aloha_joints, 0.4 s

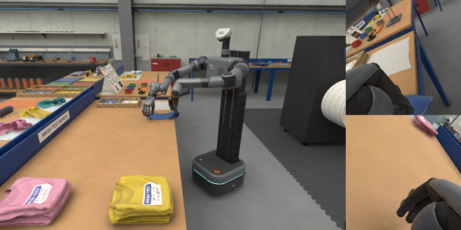R joints 58 37 -61 75 56 -48 22, 718 -82 48, 1 1 -100, 87 49 1, 35, tips 17 21 124, 26 72 125, 6 73 124, -15 72 121. L joints 72 42 -74 87 120 -59 -52, 526 -24 75, -15 -6 -99, 18 98 -9, 0, tips 13 -44 122, 24 -48 124, 6 -51 127, -13 -48 121. Torso joints 649. Base. Camera 1421 1278 606, -52 -78 -35, -83 55 1
[1.257, 0.730, -1.285, 1.523, 2.090, -1.028, -0.911, 0.00, 0.013, -0.044, 0.122, 0.024, -0.048, 0.124, 0.006, -0.051, 0.127, -0.013, -0.048, 0.121, 1.016, 0.645, -1.071, 1.307, 0.975, -0.844, 0.375, 0.36, 0.017, 0.021, 0.124, 0.026, 0.072, 0.125, 0.006, 0.073, 0.124, -0.015, 0.072, 0.121, 0.649, 0.000, 0.000, 0.000]

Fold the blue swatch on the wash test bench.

[1.256, 0.730, -1.285, 1.522, 2.091, -1.029, -0.913, 0.00, 0.021, -0.073, 0.107, 0.022, -0.029, 0.115, 0.006, -0.037, 0.118, -0.012, -0.047, 0.120, 0.983, 0.612, -1.084, 1.289, 0.843, -0.835, 0.529, 0.35, 0.017, 0.022, 0.124, 0.026, 0.072, 0.125, 0.006, 0.072, 0.124, -0.015, 0.072, 0.121, 0.649, 0.000, 0.000, 0.000]
